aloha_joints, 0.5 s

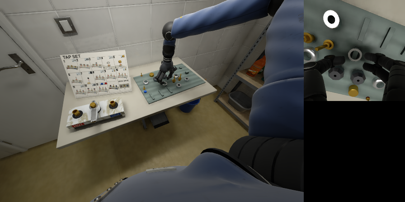R joints 117 44 -128 107 -67 13 35, 747 -317 46, 0 0 -100, -41 91 0, 47, tips 0 -35 159, 15 34 160, -15 34 160. Torso joints 581. Base. Camera 130 -27 592, 62 -18 -77, -28 -96 0
[2.042, 0.762, -2.233, 1.861, -1.167, 0.229, 0.609, 0.31, 0.000, -0.035, 0.159, 0.015, 0.034, 0.160, -0.015, 0.034, 0.160, 0.581, 0.000, 0.000, 0.000]

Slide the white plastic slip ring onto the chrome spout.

[1.982, 0.777, -2.192, 1.860, -1.181, 0.186, 0.600, 0.28, 0.000, -0.032, 0.159, 0.015, 0.030, 0.160, -0.015, 0.030, 0.160, 0.581, 0.000, 0.000, 0.000]
